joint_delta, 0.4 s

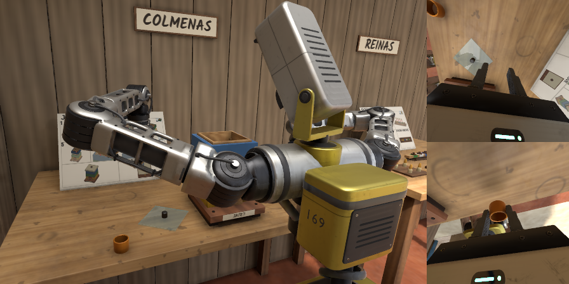R joints 112 56 -107 128 -58 90 72, 264 -191 925, -37 3 -93, -7 -100 0, 35. L joints 128 60 -116 95 -71 96 -58, 439 336 1005, 0 0 -100, 100 0 0, 42. Torso joints 328. Base. Camera -406 457 1292, 88 -40 -25, -40 -92 4

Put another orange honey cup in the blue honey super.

R632500562430664604581490 L499501500501499499500500 T501 B500500500
